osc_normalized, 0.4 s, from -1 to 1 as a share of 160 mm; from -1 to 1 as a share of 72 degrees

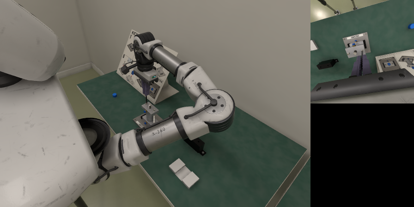R 553 223 179, 0 0 -100, -9 100 0, 4. Base. Camera 231 -327 669, 42 62 -66, 83 -55 1

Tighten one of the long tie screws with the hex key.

[-0.004, 0.000, -0.029, 0.000, 0.000, 0.000, 0.99, 0.000, 0.000, 0.000]
